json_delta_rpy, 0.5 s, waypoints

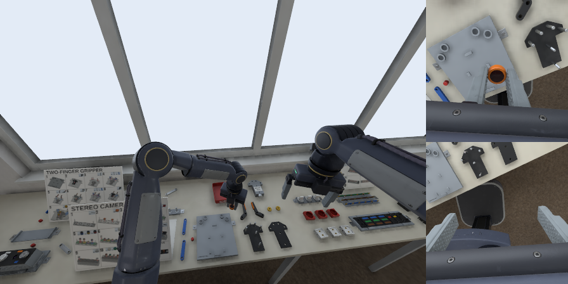R 400 -198 428, 0 0 -100, 0 -100 0, 110. L 470 26 199, 0 0 -100, -19 -98 0, 24. Base. Camera 60 20 830, 81 20 -55, 24 -97 0

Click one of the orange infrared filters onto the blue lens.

{"right": {"position": {"x": -0.2, "y": 0.1, "z": 0.2}, "rotation": {"roll": -0.1, "pitch": -0.1, "yaw": 0.0}}, "left": {"position": {"x": -46.9, "y": 15.0, "z": 53.1}, "rotation": {"roll": 0.1, "pitch": 0.2, "yaw": -4.0}, "grip": 0.00}, "base": {"forward": 0.0, "left": -0.1, "turn_left": 0.0}}
